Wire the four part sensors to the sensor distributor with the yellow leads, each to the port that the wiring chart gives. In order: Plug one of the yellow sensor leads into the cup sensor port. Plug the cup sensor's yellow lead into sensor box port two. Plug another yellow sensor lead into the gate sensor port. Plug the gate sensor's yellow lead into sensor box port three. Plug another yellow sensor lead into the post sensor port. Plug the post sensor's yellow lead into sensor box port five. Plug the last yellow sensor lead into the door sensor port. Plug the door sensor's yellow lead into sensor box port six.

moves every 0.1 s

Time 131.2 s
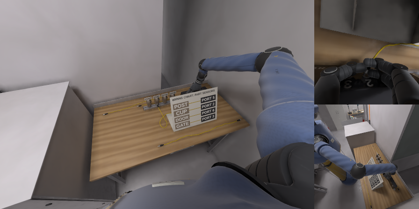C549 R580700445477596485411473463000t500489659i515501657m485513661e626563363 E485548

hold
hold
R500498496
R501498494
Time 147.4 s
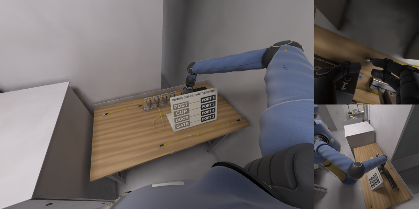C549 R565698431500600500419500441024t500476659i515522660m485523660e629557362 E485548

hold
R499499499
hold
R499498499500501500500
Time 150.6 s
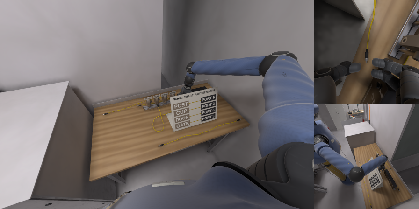C549 R562698430500600500441500580024t500476659i515522660m485523660e631566360 E485548

R498500498
R495510495500499500500
R491520492500497500500
R492523492
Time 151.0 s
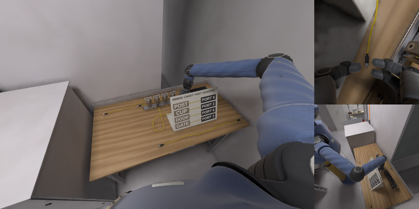C549 R559704428500600500438500579024t500476659i515522660m485523660e630569361 E485548

R494520495501499500500
R497515497
R499510499
R500507499
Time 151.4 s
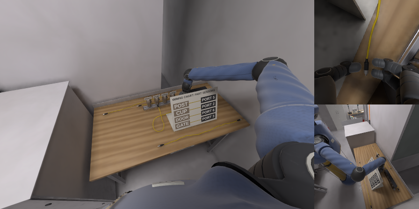C549 R558711428500600500438500579024t500476659i515522660m485523660e628573361 E485548

R500505498e496501502
R499503498e496501502
R499501499
R499501499
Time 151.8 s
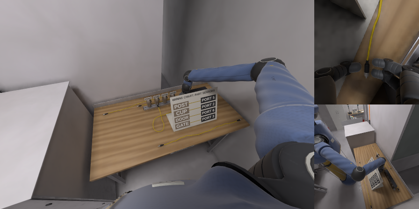C549 R558713428500600500438500579024t500476659i515522660m485522660e627574361 E485548

hold
R499499499
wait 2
Rt500501500
hold
Rt500505500i500496500m500495500
R500500499t500505500
Ri500495500m500495500
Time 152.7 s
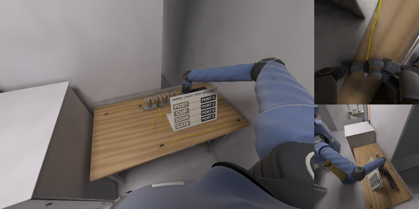C549 R558714428500600501438500579016t500480658i515519659m485518660e627574362 E485548

Rt500503500i500496500m500495500
Rt500503500i500496500m500495500
Rt500503500i500496500m500495500
Rt500503500i500496500m500495500
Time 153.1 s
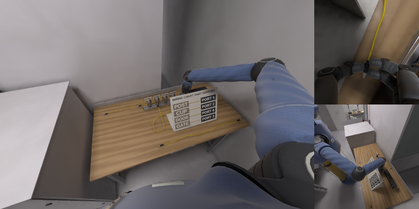C549 R559714428500600500438500579008t500483658i515514659m485513660e627574362 E485548

R499499498t500498500i500496500m500501500
Rt500501499i500499500m500499499
Rt500505497i500497498m500496498
Rt500509496i500495497m500493497
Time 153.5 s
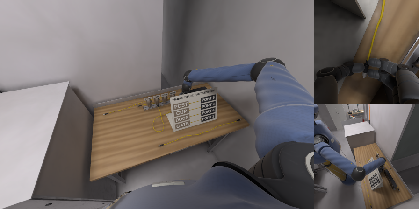C549 R558714428500600500438500579007t500484658i515513659m485513659e627574361 E485548

Rt500509496i500494497m500492497
R500499499
R500500499
Rt500508496
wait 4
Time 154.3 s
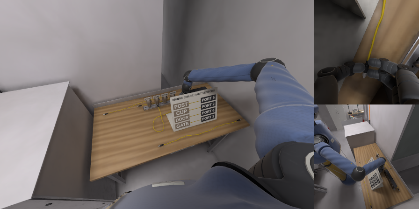C549 R559714428500600501438500579005t500485658i515512659m485512659e627575362 E485548

R504491500500498500500
R508484502499495501500
R509481502499490501500
R509483501499486502500
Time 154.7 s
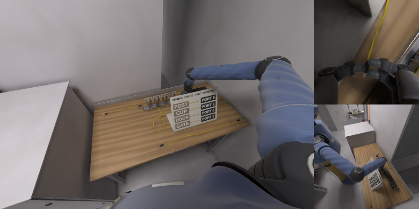C549 R562708429499600500430499571005t500485658i515513659m485512660e630572360 E485548

R507486501498484502500
R506488502498483502500
R506491502499482503500e502493499
R509493502499483503500e503492498
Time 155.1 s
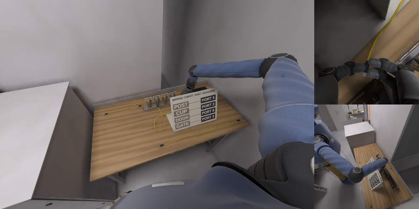C549 R565705430495600497414497550005t500485658i515513659m485512660e632569359 E485548

R509493503499483503500
R509494503499482504500
R510494503499482504500
R511495504499483504500
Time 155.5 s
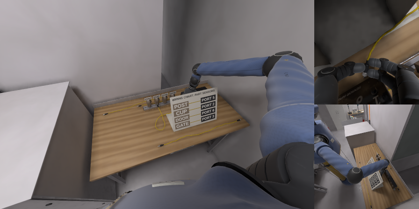C549 R569702432490599494404492526005t500485658i515513659m485512660e634566358 E485548

R511496505499483505500
R512496504500483505500
R512496504500483505500
R512496504500483505500
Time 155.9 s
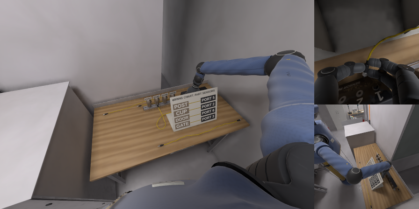C549 R575701434485598490401485500005t500485658i515513659m485512660e635564357 E485548

R512496504501483505500e497497503
R512496504501483505500e496497503
R511496504501483505500e495499503
R511497503502483505500e496499504
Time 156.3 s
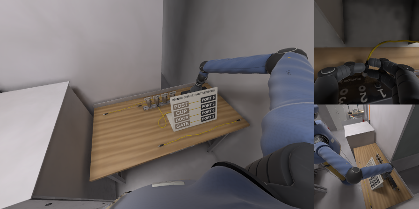C549 R580700436480597487406477474005t500485658i515513659m485512660e635562357 E485548

R510497503502485504500
R508497502501489503500
R504496501500494502500
hold
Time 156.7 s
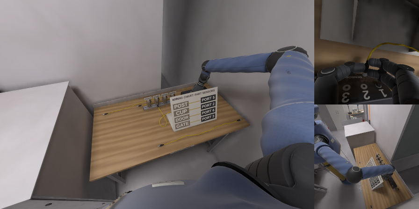C549 R583699437477596486412473461005t500485658i515513659m485512660e634561358 E485548

hold
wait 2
R498498500501499500500t500510495i500492497m500491496
R497498502t500513493i500489495m500488494
R497498502
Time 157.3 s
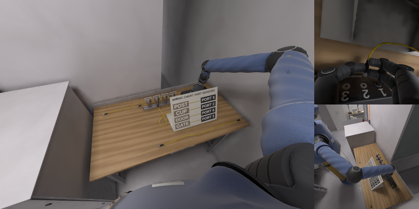C549 R582699438477596486412474460004t500486658i515512660m485512660e634561358 E485548

R497498502500499500500t500513492i500489494m500487493
R497498502i500489494
R497498503501499500500
R497498503
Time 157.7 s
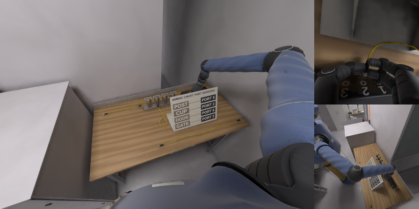C549 R581699440477596486413474458004t500486658i515512660m485512660e632561359 E485548

R497497502
R498497503
R498498504
R498498504
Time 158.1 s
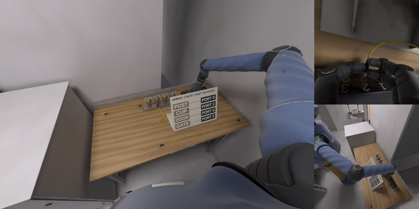C549 R581699442477596486413474458004t500486658i515512660m485512660e631561360 E485548

R498498504
R498498503
R498498502
R498498502
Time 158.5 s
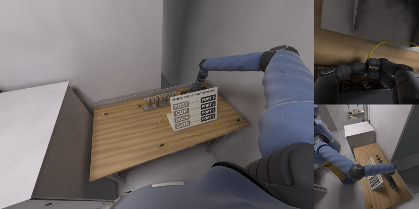C549 R580699443477596486413474458003t500486658i515511659m485512660e629561361 E485548

hold
hold
hold
R498497502
R498496504
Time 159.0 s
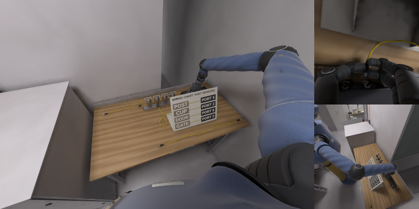C549 R580699444478596486413474458003t500486658i515511659m485512660e629562362 E485548

R497496505
R497496506
R496496507
R496496508
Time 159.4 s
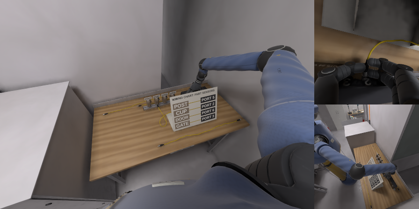C549 R580699445478596486413474458003t500486658i515511659m485512661e627562363 E485548

R496497507
R496496509
R495496510
R495497512
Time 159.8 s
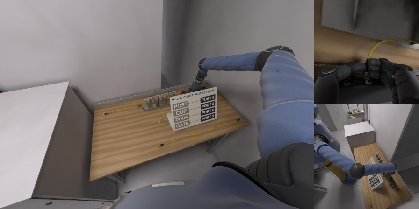C549 R580699447478597487412474459003t500486658i515511659m485513661e626562364 E485548

R499498499
hold
hold
hold
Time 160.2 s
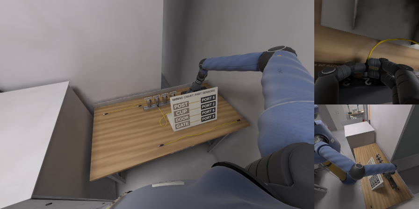C549 R580699445477597487412474459004t500486658i515512660m485512660e628562362 E485548

hold
hold
R498496499
R498496498500498500500
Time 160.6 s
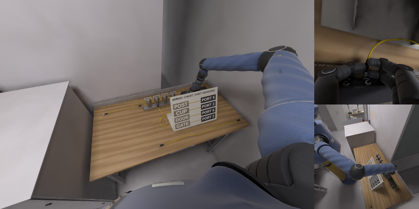C549 R580699445477596487413474459004t500486658i515511660m485512660e628562362 E485548

R499496497
R499496496
hold
hold
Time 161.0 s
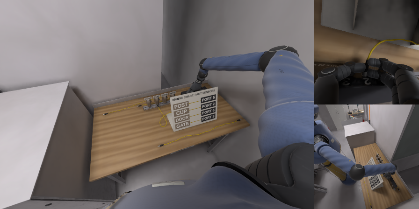C550 R580699444477596487413474459004t500486658i515511659m485512660e629562361 E485548

R499497498500500500500
hold
hold
hold
Rt500514491i500489494m500487493
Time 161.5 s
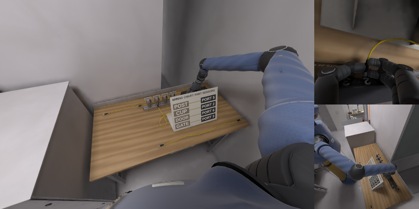C549 R580699445477596487413473459004t500486658i515511659m485512660e629562361 E485548

Rt500510494i500492496m500491495
Rt500501498i500501499m500500498
Rt500493500i500508500m500508499
Rt500492500i500510500m500509499
Rt500492501i500509501m500509501
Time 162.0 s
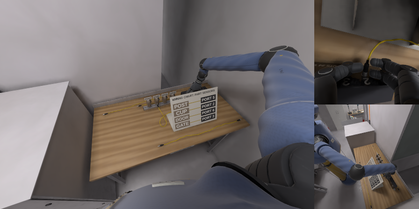C549 R580698445477596487413473459018t500479658i515519659m485519660e629562361 E485548

Rt500494501i500504501m500504501
hold
hold
hold
hold
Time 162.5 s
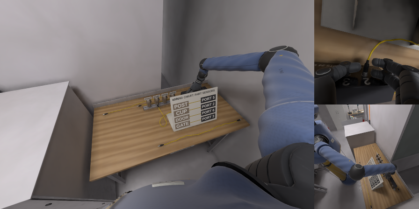C549 R580698445477596487413474459024t500475659i515521660m485521660e629562361 E485548

R503485497499499497500i500501500m500501500
R507472496497500494500
R507466495495502491500t500501500
R505467493495502488500
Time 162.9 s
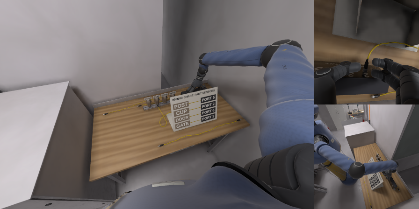C549 R583688443486598483410480461025t500475659i515522660m485522660e628556362 E485548

R498464491498501488500
R491460488502499490500e499475500
R484455485508496493500e511472491
R479451483512493496500e520473484
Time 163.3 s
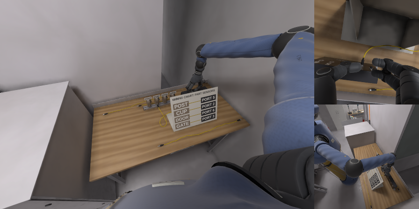C550 R579670438499600491410495457025t500476659i515522660m485522660e631544360 E485548

R476450482514492497500
R474450482515491498500
R472452482515491499500
R471454482515490499500e519485481
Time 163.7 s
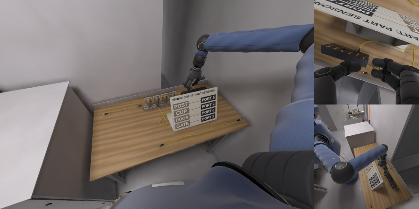C549 R568650432502599515416509446025t500476659i515522660m485522660e642535350 E485548

R470458479515489499500e516487483
R469461475514489498500e513490486
R468466469513488498500e509491489
R467474464512486497500e506492492
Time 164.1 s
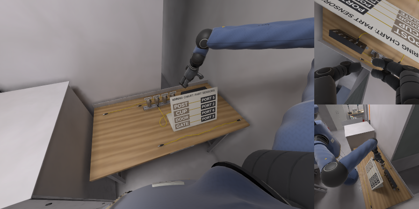C549 R554634421501593536428525436025t500476659i515522660m485522660e647529344 E485548

R467486459509485497500e503497496
R467497455505485497500
R468503453503485497500
R469505452502484497500e495500505
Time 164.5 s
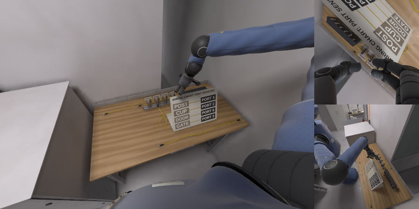C549 R540633402496590544446535424025t500476659i515522660m485522660e646527345 E485548

R470505452501484496500e490498509
R470504452500483496500e485495511
R470506453498483495500
R471508453496483494500
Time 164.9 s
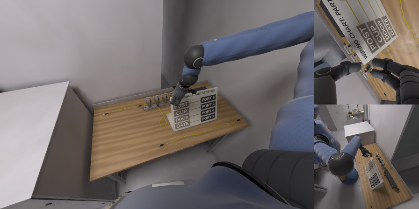C549 R528636382492590543469538413025t500476659i515522660m485522660e637523352 E485548

R473516455494484494500
R476524457493486494500
R479531459492487495500e472511521
R481534461491488495500
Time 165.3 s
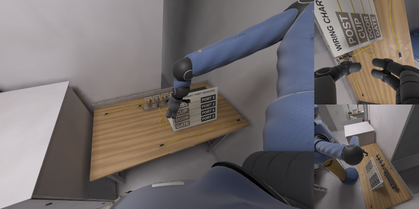C549 R518648363492595532492531405025t500476659i515522660m485522660e621524363 E485548

R484536463490489495500
R485538465490490495500
R485540466490491496500e474529517
R486541466490491496500e472529516
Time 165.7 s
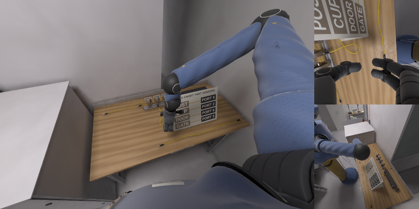C549 R512666348495599517508517402025t500476659i515522660m485522660e605534373 E485548

R487541467490492496500
R486541468491492497500
R488540470492493498500
R490538472493495498500e482536507
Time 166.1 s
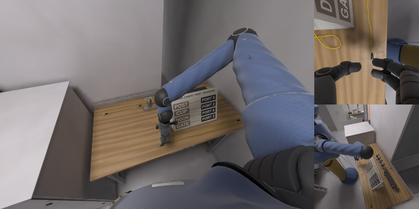C549 R507685335499600503520503402025t500476659i515522660m485522660e592550380 E485548

R492532477495498499500e484530506
R493525483498499499500
R496513491499499500500
hold
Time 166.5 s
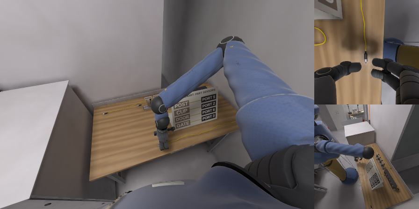C549 R505692329501600500522500402025t500476659i515522660m485522660e584559382 E485548

hold
hold
R500508499500498500500
R501519500500496500500
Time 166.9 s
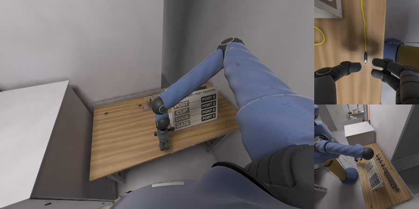C549 R505695329500600500524499403025t500476659i515522660m485522660e585560382 E485548

R503525500500496500500
R503525501501496500500
R501521500501497501500
R500517499e506512497
